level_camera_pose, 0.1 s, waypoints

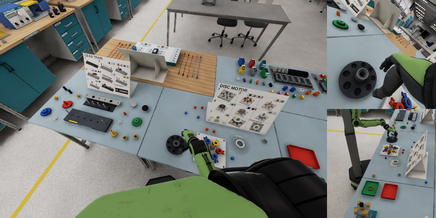R 139 775 272, 0 100 0, -8 0 100, 66, tips 15 6 124, 24 87 125, 6 87 125, -10 41 66. Base. Head -10 56. Camera 856, 0 83 56, 100 0 0
R535694318500600500492500600066t500500500i500500500m500500500r500500500 B500500500 E500500

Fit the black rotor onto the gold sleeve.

R523696319500600500486500599065t500501500
